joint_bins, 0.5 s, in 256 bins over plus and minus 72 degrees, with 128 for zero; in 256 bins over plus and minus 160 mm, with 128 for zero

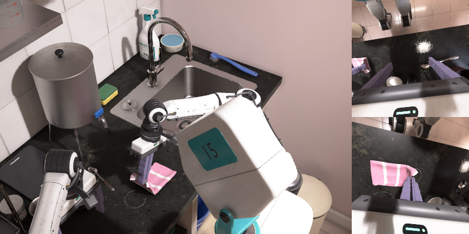R joints 94 48 -84 100 -75 82 -126, 475 -154 886, 2 32 -95, 4 95 32, 3. L joints 123 31 -96 91 -62 101 -119, 440 139 1027, 0 0 -100, 0 100 0, 128. Torso joints 246. Camera -92 471 1971, 41 -60 -69, -83 -55 -1

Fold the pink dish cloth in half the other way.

111 155 139 123 151 118 91 0 128 128 128 128 128 128 128 255 128
